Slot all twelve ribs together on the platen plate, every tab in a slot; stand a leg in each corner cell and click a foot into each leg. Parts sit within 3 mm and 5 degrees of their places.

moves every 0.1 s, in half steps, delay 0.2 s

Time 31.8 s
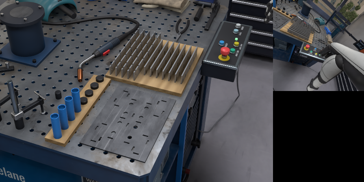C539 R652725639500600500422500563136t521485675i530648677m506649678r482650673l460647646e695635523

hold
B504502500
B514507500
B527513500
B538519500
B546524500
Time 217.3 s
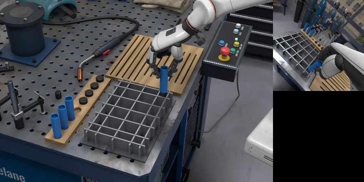C539 R527740579500600500401500514019t521547677i534588678m508586677r485561580l469559572e646635540

hold
R500498500
hold
hold
hold
Rt504521493i497486495m500493497
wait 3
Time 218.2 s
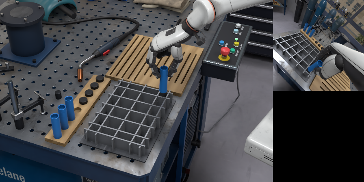C539 R527740579500600500401500514019t521547676i534589678m508586677r485561580l469559572e646635540

hold
R503500501
R501504504
R501508504
R503510501
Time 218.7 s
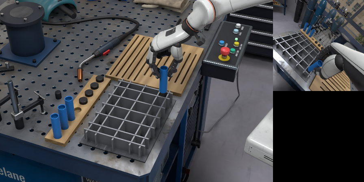C539 R527741579500600500401500514019t521547676i534589678m508586677r485561580l469559572e645635540

R504510499
R502508499
R502510499
R503512501
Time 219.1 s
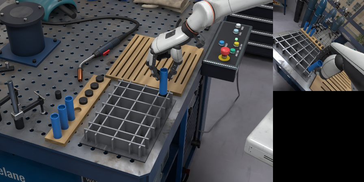C539 R527744579500600500401500514019t521547676i534589678m508586677r485561580l469559572e644635541

R503516501
R503518501
R502524499
R502526499
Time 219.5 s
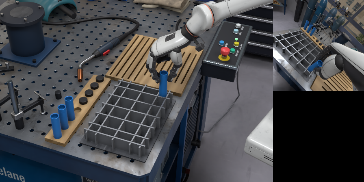C539 R527748580500600500401500514019t521547676i534589678m508586677r485561580l469559572e642635542

R503528501
R503528501
R502522499
R502514499
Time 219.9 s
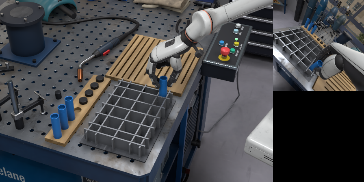C539 R526754580500600500401500514019t521547676i534589678m508586677r485561580l469559572e639635543

R503508501
R503506501
hold
hold
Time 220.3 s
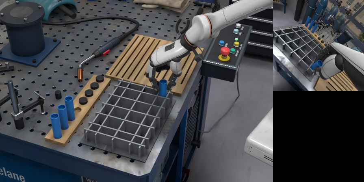C539 R526757580500600500401500514019t521547676i534589678m508586677r485561580l469559572e637635544

hold
R502498499t502510497i498492498m500497499
Rt500501500i500499500m500499500
Rt500499500i500501500m500501500
Rt500499500i500502500m500502500
Rt500499500i500502500m500503500
Rt500498500i500503500m500503500
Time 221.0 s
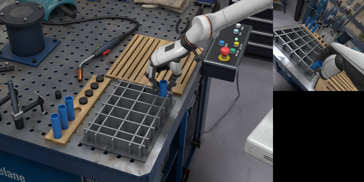C539 R526757580500600500401500514023t521544677i534590678m508587677r485561580l469559572e638635544

Rt501492500i500507500m500509500r500499502l501498504
Rt501492500i500505500r500497509l500498504
Rt501494500r500499507l501497508
Rt500499500r500499504l500499505
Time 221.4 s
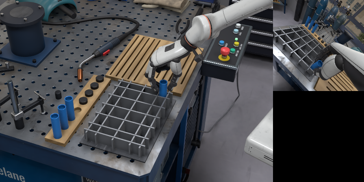C539 R526757579500600500401500514033t521540677i534595678m508593677r486560581l469558574e637635544

R503492501r500500503l501500505
R503482501r500500503l501500502
R502468499r500500503l501500502
R502454499r500500503l500500502
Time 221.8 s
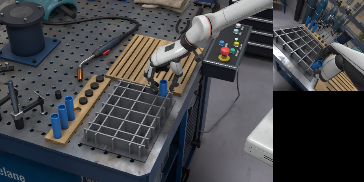C539 R527756580500600500401500514039t522536677i534597678m508597677r486558588l469556581e638635543

R495436498t500498500i500501500m501501501r500500503l500500502
R481416495
R457422483r500499502l501499501
R426448471l501499501
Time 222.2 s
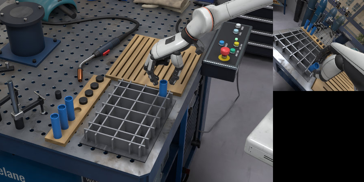C539 R526745579500600500401500514040t521536677i534597678m509597678r486558592l469556584e644635541

R406476464
R398492460
R398498459
R400500458
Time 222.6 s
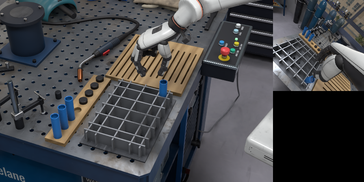C539 R509735573501600500401501514042t521535677i534598678m509598678r486557594l470555585e632636544

R400498460
R400500460
R398500459
R400500458
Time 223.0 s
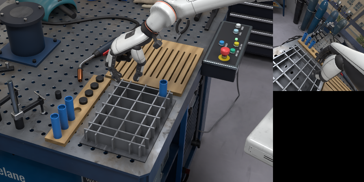C539 R487735564502600500401502514042t521535677i534598678m509598678r486557594l470555585e614642545

R400498458
R400498460
R400500460
R400500460
